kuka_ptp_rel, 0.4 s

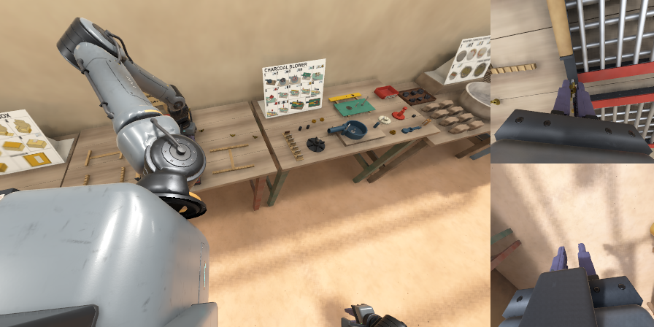R joints 59 11 -79 43 -69 -24 115, 554 -130 771, 0 -1 -100, 0 -100 1, 24. L joints 58 131 -124 99 -29 13 137, -81 679 905, 0 0 -100, -98 18 0, 13. Torso joints 487. Base. Head 85 58. Camera 166 69 1606, 5 53 -85, 100 -9 0

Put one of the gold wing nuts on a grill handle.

L: PTP_REL {A1 0.72, A2 -0.47, A3 -1.04, A4 -0.25, A5 0.48, A6 -0.45, A7 0.02}
L: GRIP(0.2)
